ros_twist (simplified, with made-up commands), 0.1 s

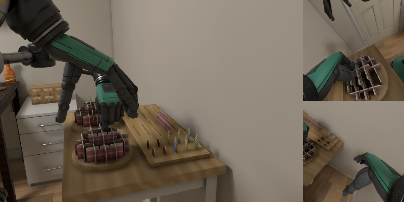R 432 -244 214, 0 0 -100, 100 0 0, 96, tips 15 -12 123, 21 106 124, 4 106 125, -13 107 122, -28 104 102. L 473 23 70, -9 -10 -99, -13 99 -9, 0, tips 14 -40 124, 16 -55 126, 6 -45 65, -10 -43 57, -22 -41 53. Base. Camera 399 -671 355, 29 92 -28, 95 -30 -1

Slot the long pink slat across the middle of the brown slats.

right_twist: {linear: {x: 0.000, y: 0.000, z: 0.000}, angular: {x: 0.00, y: 0.00, z: 0.00}}
right_gripper: {position: 0.096}
right_thumb: {thumb_x: 0.000, thumb_y: 0.000, thumb_z: 0.000}
right_index: {index_x: 0.000, index_y: 0.000, index_z: 0.000}
right_middle: {middle_x: 0.000, middle_y: 0.000, middle_z: 0.000}
right_ring: {ring_x: 0.000, ring_y: 0.000, ring_z: 0.000}
right_little: {little_x: 0.000, little_y: 0.000, little_z: 0.000}
left_twist: {linear: {x: 0.000, y: 0.000, z: 0.000}, angular: {x: 0.00, y: 0.00, z: 0.00}}
left_gripper: {position: 0.000}
left_thumb: {thumb_x: 0.005, thumb_y: 0.036, thumb_z: -0.001}
left_index: {index_x: 0.000, index_y: -0.033, index_z: -0.003}
left_middle: {middle_x: 0.000, middle_y: 0.005, middle_z: 0.015}
left_ring: {ring_x: 0.000, ring_y: 0.010, ring_z: 0.015}
left_little: {little_x: -0.005, little_y: -0.004, little_z: 0.013}
cmd_vel: {linear: {x: 0.000, y: 0.000}, angular: {z: 0.00}}
